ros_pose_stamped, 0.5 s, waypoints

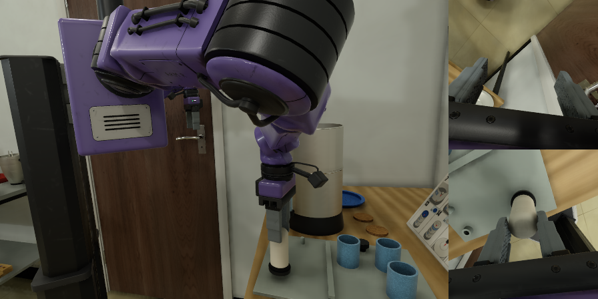R 336 -253 120, 0 0 -100, -81 -59 0, 39. L 326 385 312, 0 0 -100, 0 100 0, 94. Base. Camera 47 -699 398, 35 92 -17, 93 -37 -6
right_pose: {position: {x: 0.3361, y: -0.2530, z: 0.1197}, orientation: {x: -0.892, y: 0.451, z: -0.001, w: 0.001}}
right_gripper: {position: 0.0385}
left_pose: {position: {x: 0.3260, y: 0.3849, z: 0.3125}, orientation: {x: -0.001, y: -1.000, z: 0.001, w: 0.002}}
left_gripper: {position: 0.0940}
base: {forward: 0.0000, left: 0.0000, turn_left: 0.000}

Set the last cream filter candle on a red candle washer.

right_pose: {position: {x: 0.4104, y: -0.1935, z: 0.3168}, orientation: {x: -0.987, y: 0.162, z: 0.000, w: -0.001}}
right_gripper: {position: 0.0347}
left_pose: {position: {x: 0.3255, y: 0.3854, z: 0.3125}, orientation: {x: -0.001, y: -1.000, z: 0.001, w: 0.001}}
